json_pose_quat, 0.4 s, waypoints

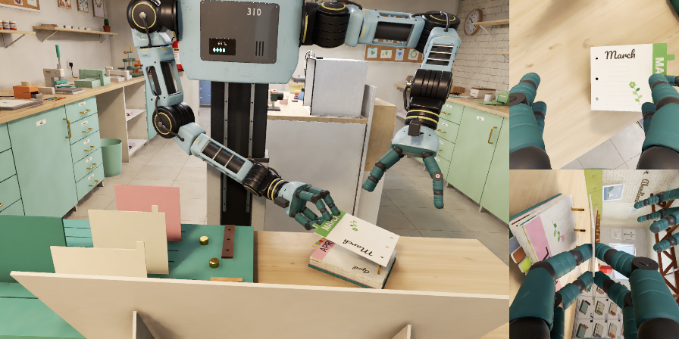R 353 229 85, 67 74 -11, 6 10 99, 0, tips 18 -6 129, 19 5 130, -19 5 130, -19 -6 130. L 426 348 180, 36 -23 -91, -54 -84 0, 112, tips 18 66 131, 19 -66 131, -19 -66 131, -19 66 131. Base. Camera 1062 39 441, -94 2 -33, 0 100 4
{"right": {"position": [0.353, 0.229, 0.085], "rotation": [0.247, 0.261, 0.697, 0.620], "gripper": 0.000, "thumb": [0.018, -0.006, 0.129], "index": [0.019, 0.005, 0.130], "middle": [-0.019, 0.005, 0.130], "ring": [-0.019, -0.006, 0.130]}, "left": {"position": [0.426, 0.348, 0.180], "rotation": [0.061, 0.936, -0.276, 0.208], "gripper": 0.112, "thumb": [0.018, 0.066, 0.131], "index": [0.019, -0.066, 0.131], "middle": [-0.019, -0.066, 0.131], "ring": [-0.019, 0.066, 0.131]}, "base": [0.000, 0.000, 0.000]}

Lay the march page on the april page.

{"right": {"position": [0.353, 0.229, 0.078], "thumb": [0.018, 0.012, 0.118], "index": [0.019, -0.025, 0.109], "middle": [-0.019, -0.027, 0.106], "ring": [-0.019, 0.026, 0.107]}, "left": {"thumb": [0.018, 0.066, 0.132]}}
